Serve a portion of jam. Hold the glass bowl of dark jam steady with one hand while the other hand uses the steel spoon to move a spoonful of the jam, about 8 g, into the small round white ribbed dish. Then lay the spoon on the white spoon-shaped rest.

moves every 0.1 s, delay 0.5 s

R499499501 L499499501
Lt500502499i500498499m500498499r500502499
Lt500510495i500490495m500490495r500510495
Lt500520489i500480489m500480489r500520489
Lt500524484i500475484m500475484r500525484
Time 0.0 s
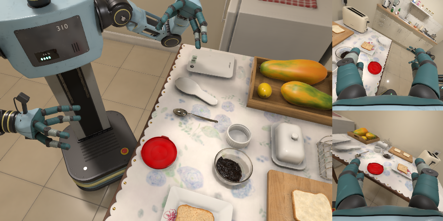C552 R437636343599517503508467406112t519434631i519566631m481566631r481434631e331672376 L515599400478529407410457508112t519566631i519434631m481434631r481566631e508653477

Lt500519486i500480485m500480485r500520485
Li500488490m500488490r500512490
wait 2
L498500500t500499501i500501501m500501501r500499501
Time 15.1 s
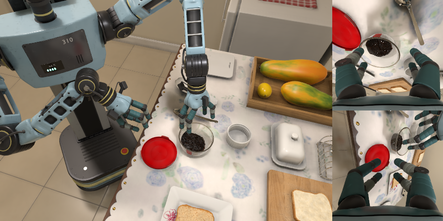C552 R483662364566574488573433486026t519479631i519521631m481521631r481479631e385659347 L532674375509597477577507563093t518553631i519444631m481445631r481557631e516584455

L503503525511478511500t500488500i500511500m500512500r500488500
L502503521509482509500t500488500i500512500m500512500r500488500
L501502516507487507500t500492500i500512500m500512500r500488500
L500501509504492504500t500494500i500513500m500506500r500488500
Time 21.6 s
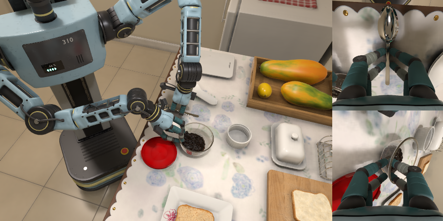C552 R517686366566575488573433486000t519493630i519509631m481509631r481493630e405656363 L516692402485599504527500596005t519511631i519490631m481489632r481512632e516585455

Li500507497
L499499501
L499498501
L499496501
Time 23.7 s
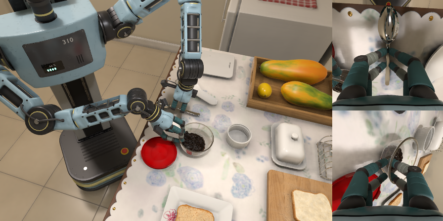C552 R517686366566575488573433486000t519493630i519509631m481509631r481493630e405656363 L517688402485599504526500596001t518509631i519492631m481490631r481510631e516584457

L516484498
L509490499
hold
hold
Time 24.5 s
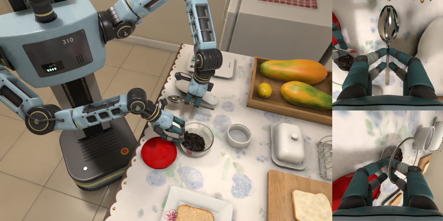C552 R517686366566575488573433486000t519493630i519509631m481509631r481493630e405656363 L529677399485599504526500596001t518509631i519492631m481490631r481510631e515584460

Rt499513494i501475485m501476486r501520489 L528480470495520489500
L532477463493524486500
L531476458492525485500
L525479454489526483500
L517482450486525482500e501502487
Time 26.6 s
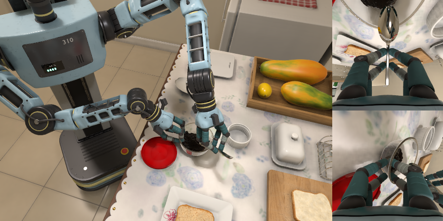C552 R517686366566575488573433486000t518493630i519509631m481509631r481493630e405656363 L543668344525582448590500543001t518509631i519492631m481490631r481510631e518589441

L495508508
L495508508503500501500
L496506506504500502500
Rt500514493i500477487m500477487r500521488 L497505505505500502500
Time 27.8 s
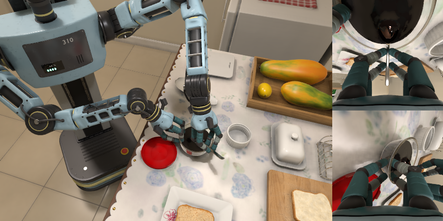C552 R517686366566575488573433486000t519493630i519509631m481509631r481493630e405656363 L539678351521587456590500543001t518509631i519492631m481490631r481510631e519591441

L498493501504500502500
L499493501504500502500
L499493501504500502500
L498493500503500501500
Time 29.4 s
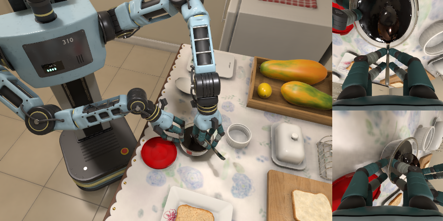C552 R517686366566575488573433486000t519493630i519509631m481509631r481493630e405656363 L539672351513595473590500543001t518509631i519492631m481490631r481510631e518591437

hold
hold
hold
hold
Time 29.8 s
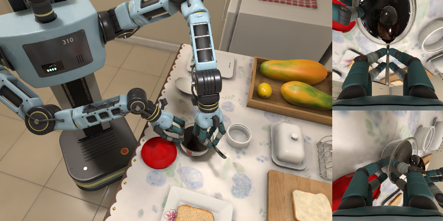C552 R517686366566575488573433486000t519493630i519509631m481509631r481493630e405656363 L539669351513596473590500543001t518509631i519492631m481490631r481510631e518590437

hold
hold
L505498501500501500500
L513496500
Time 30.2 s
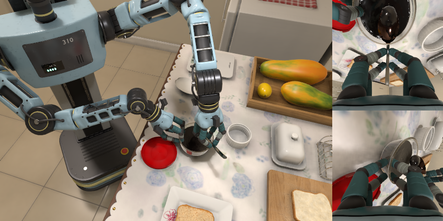C552 R517686366566575488573433486000t519493630i519509631m481509631r481493630e405656363 L539669351513596473590500543001t518509631i519492631m481490631r481510631e518590437

L526494499499503499500
L537493499498504499500i500511495
L546492500496505498500
L552491501495505497500
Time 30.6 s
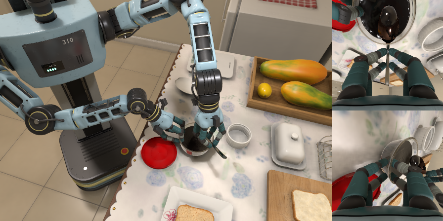C552 R517686366566575488573433486000t519493630i519509631m481509631r481493630e405656363 L539668351513596473590500543001t518509631i519492631m481490631r481510631e518590437

L556490504492506496500
L557491507489506495500
L553492511485505494500
L544493514482504493500
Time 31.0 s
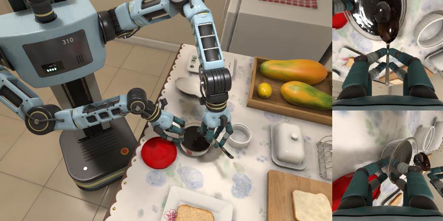C552 R517686366566575488573433486000t519493630i519509631m481509631r481493630e405656363 L546667350512595472591500541001t518509631i519492631m481490631r481510631e519593436

L529495517479503491500e512521542
L514496519477501491500
L501498520475501491500
L495498520474500491500
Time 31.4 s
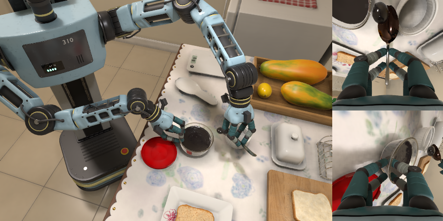C552 R517686366566575488573433486000t519493630i519509631m481509631r481493630e405656363 L562665350512593466594501535001t518509631i519492631m481490631r481510631e522599437

L491499520473500491500
L490499519473500492500
L490499518474501492500
L491499518476501492500
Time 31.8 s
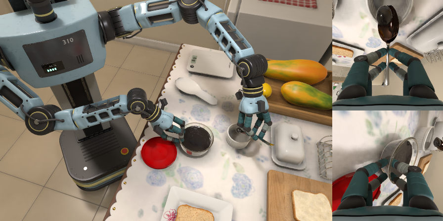C552 R517686366566575488573433486000t519493630i519509631m481509631r481493630e405656363 L576663354517583448595500531001t518509631i519492631m481490631r481510631e526605449

L492499515480500494500
L493501511485500496500
L494513506491500497500
L497528503
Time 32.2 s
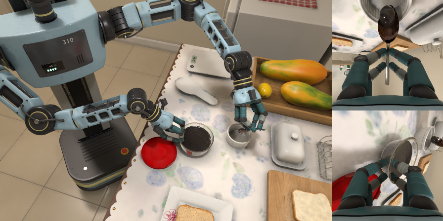C552 R517686366566575488573433486000t519493630i519509631m481509631r481493630e405656363 L576663361525560424595500531001t518509631i519492631m481490631r481510631e526616469

L498534501
L499525501
L498507501500500500500
L499484500
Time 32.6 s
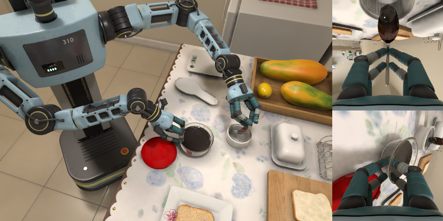C552 R517686366566575488573433486000t519493630i519509631m481509631r481493630e405656363 L574662365528540413595500530001t518509631i519492631m481490631r481510631e522629480

L499465497
L500460492504501501500
L500469489508500503500
L502479484516500505500
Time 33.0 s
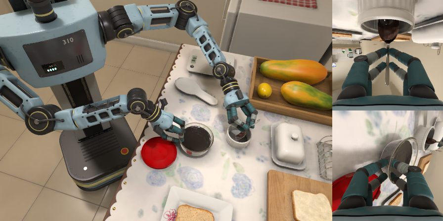C552 R517686366566575488573433486000t519493630i519509631m481509631r481493630e405656363 L574671365529534410595500530001t518509631i519492631m481490631r481510631e522632480

L505483479522500507500
L506485478524500507500
L504486480521499506500
L502490487515499504500
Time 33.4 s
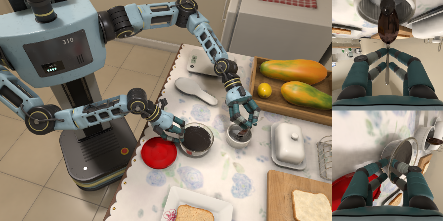C552 R517686366566575488573433486000t519493630i519509631m481509631r481493630e405656363 L574664365528535411595500530001t518509631i519492631m481490631r481510631e522628479

L500494493
hold
L498498500
hold
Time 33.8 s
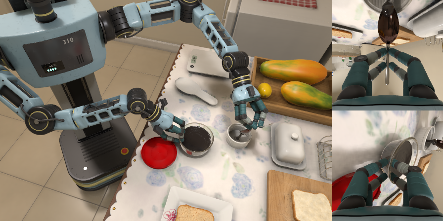C552 R517686366566575488573433486000t519493630i519509631m481509631r481493630e405656363 L576659359525554420596501530001t518509631i519492631m481490631r481510631e526616469

hold
hold
hold
hold
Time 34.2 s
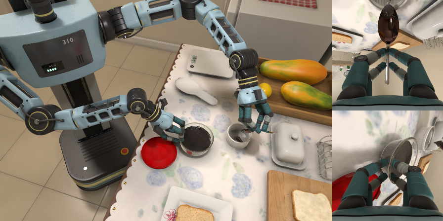C552 R517686366566575488573433486000t519493630i519509631m481509631r481493630e405656363 L577657355523565428595500530001t518509631i519492631m481490631r481510631e526609461

hold
Lm500514493
hold
hold
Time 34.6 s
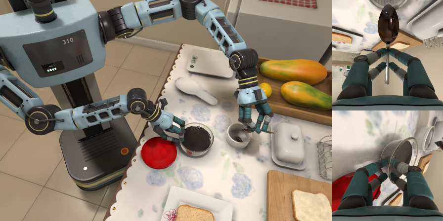C552 R517686366566575488573433486000t519493630i519509631m481509631r481493630e405656363 L577657355523565428595500530001t518509631i519492631m481490631r481510631e526608461

hold
hold
hold
hold
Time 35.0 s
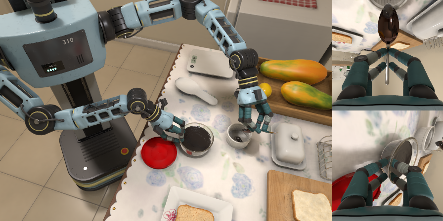C552 R517686366566575488573433486000t519493630i519509631m481509631r481493630e405656363 L577657355523565428595500530001t518509631i519492631m481490631r481510631e526608461

hold
hold
hold
hold
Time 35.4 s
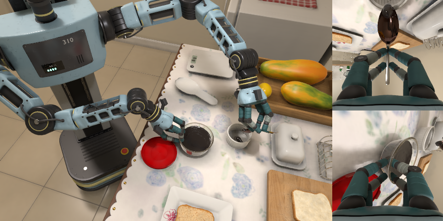C552 R517686366566575488573433486000t519493630i519509631m481509631r481493630e405656363 L577657355523565428595500530001t518509631i519492631m481491631r481510631e526608461

L494500502504500501500
L489502503508500503500
L481506506515499505500
L474509508521498508500
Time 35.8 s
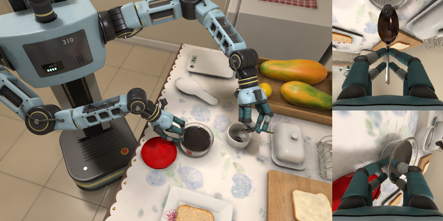C552 R517686366566575488573433486000t519493630i519509631m481509631r481493630e405656363 L577657355523565428595500530001t518509631i519492631m481491631r481510631e526608461

L469511510526498509500
L467513511529498510500e494479471
L466514511530498510500e494482465
L467513510528498510500
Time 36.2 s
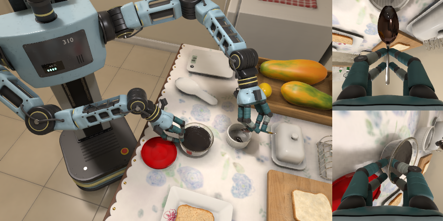C552 R517686366566575488573433486000t519493630i519509631m481509631r481493630e405656363 L576657356522568430595500530001t518509631i519492631m481491631r481510631e526607460

L473510508524498508500
L479507506518499506500m500513494
L487504504
L492502502505500502500
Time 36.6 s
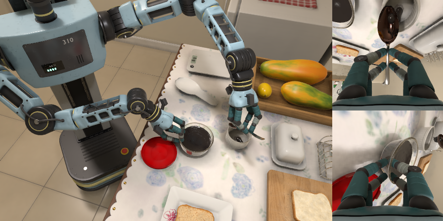C552 R517686366566575488573433486000t519493630i519509631m481509631r481493630e405656363 L569661358517583446595501532001t518509631i519492631m481491631r481510631e524601454

hold
hold
hold
hold
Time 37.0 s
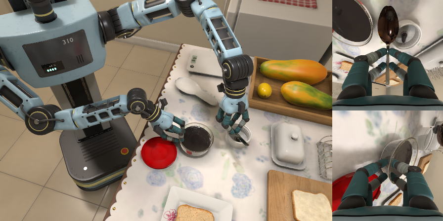C552 R517686366566575488573433486000t519493630i519509631m481509631r481493630e405656363 L558666362509597476594500535001t518509631i519492631m481491631r481510631e522596444

hold
hold
hold
L494498495497499498500
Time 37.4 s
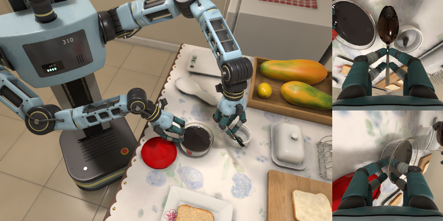C552 R517686366566575488573433486000t519493630i519509631m481509631r481493630e405656363 L557667363507598480594500535001t518509631i519492631m481491631r481510631e522596442

L489497488493498497500
L481495477486496494500
L473494468481495491500
L468494463478495490500
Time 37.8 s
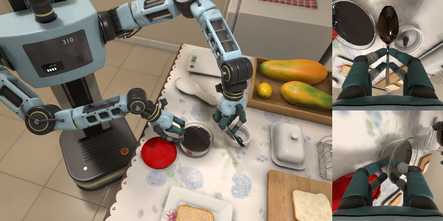C552 R517686366566575488573433486000t519493630i519509631m481509631r481493630e405656363 L557667363507598480594500535001t518509631i519492631m481491631r481510631e522596442

L467496463477495490500e493487498
L472503472481497493500
L478510483487498496500
L485515494493499498500
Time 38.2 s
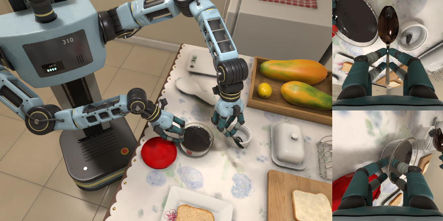C552 R517686366566575488573433486000t519493630i519509631m481509631r481493630e405656363 L554666359511596474593500537001t518509631i519492631m481491631r481510631e522595443

L490515501
L493513506499500500500
L494511508
L495510509501500501500
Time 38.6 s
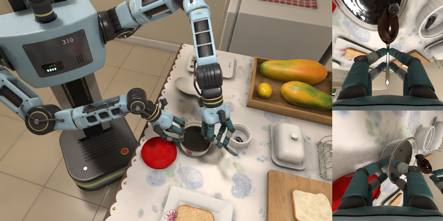C552 R517686366566575488573433486000t519493630i519509631m481509631r481493630e405656363 L545665347523586454590499543001t518509631i519492631m481491631r481510631e519590443

L495509509502500501500
L495508508
L495509508502500501500
L496508507503500501500
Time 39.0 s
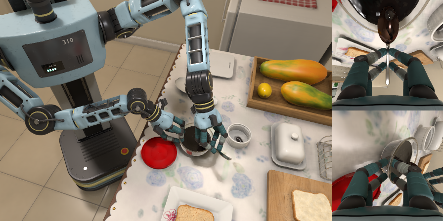C552 R517686366566575488573433486000t519493630i519509631m481509631r481493630e405656363 L542670345525582449590500543001t518509631i519492631m481491631r481510631e518589442

L497507506505500502500
L497505504507500503500
L497504502508500504500
L497503502508500504500
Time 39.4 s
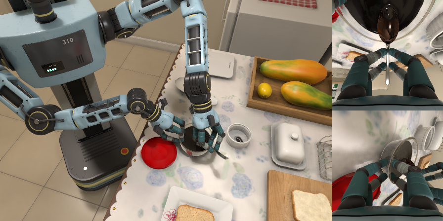C552 R517686366566575488573433486000t519493630i519509631m481509631r481493630e405656363 L541674348524583450590500543001t518509631i519492631m481491631r481510631e519590442

L498502501508500504500
L498501501507500503500
L498499501506501503500
L498496501504501502500
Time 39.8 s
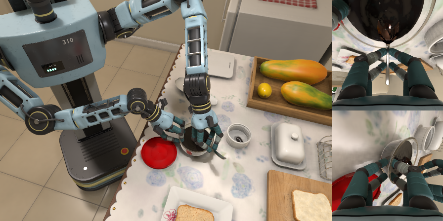C552 R517686366566575488573433486000t519493630i519509631m481509631r481493630e405656363 L540676350522586454590500543001t518509631i519492631m481491631r481510631e519591442

L498494501503500501500m500512495r500486494
L498492501502500501500
L498492501502500501500
L498492501502500501500
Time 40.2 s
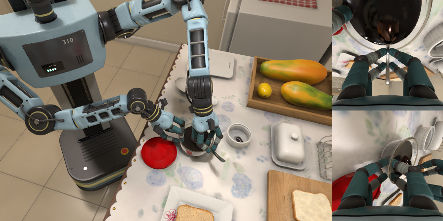C552 R517686366566575488573433486000t519493630i519509631m481509631r481493630e405656363 L539678351518591462590500544001t518509631i519492631m481491631r481510631e519592439

L499492501502500501500
L499490500503500501500
L499489500503500501500
L500486499504500501500
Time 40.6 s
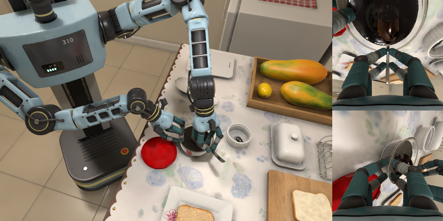C552 R517686366566575488573433486000t519493630i519509631m481509631r481493630e405656363 L539677351516592466590500543001t518509631i519492631m481490631r481510631e519592438

L500485498504500502500
L500486498504500502500
L499489498
hold
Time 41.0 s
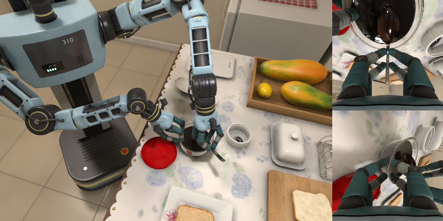C552 R517686366566575488573433486000t519493630i519509631m481509631r481493630e405656363 L539674351515594468590500543001t518509631i519492631m481490631r481510631e519592438

L499496500
hold
hold
hold
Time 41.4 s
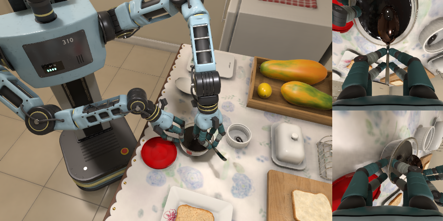C552 R517686366566575488573433486000t519493630i519509631m481509631r481493630e405656363 L540670351513595472590500543001t518509631i519492631m481490631r481510631e518591437

hold
L500497498496500498500
L501496495492500495500
L504496491485499492500
